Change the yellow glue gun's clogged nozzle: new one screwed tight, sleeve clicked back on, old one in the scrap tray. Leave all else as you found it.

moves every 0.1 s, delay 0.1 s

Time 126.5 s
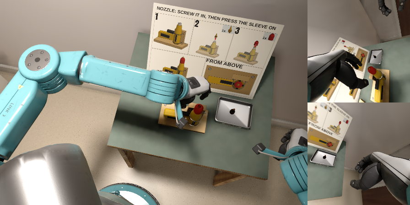C569 R588685286499600501569500573034t515522624i524572625m506571625e593644198 L526688324501600500418501443046t515484624i524423626m506423625e434644325

L448496507500493501500
L449496506499493501500
L449497505499493501500e454496506
L450497505499493501500e455495503
L453497504500493501500e458496500
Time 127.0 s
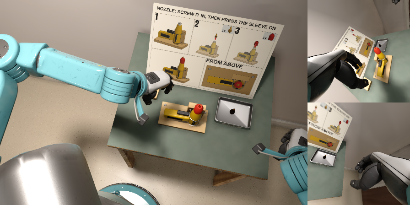C569 R588685286499600501569500573034t515522624i524572625m506571625e593644198 L500686326500600500426501433046t515484624i524423626m506423625e410642330

L462498502500494501500e467499498
L472500501499496500500e475500497
L485501501
L494501501500499501500
L499500500
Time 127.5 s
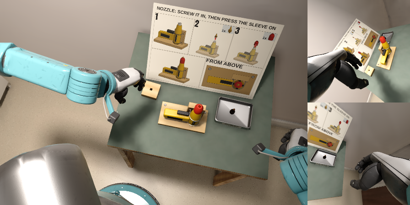C569 R588685286499600501569500573034t515522624i524572625m506571625e593644198 L482685327501600500432500427046t515484624i524423626m506423625e394642330

hold
hold
hold
hold
hold
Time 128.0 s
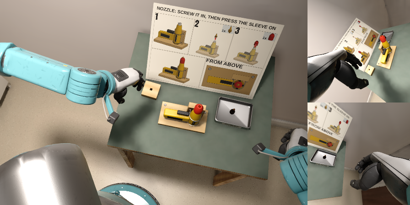C569 R588685286499600501569500573034t515522624i524572625m506571625e593644198 L482685327500600500432500427046t515484624i524423626m506423625e394641330

hold
hold
hold
hold
hold
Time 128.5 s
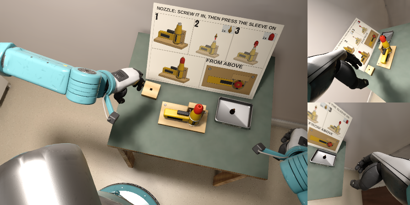C569 R588685286499600501569500573034t515522624i524572625m506571625e593644198 L482685327500600500432500427046t515484624i524423626m506423625e394641330

done
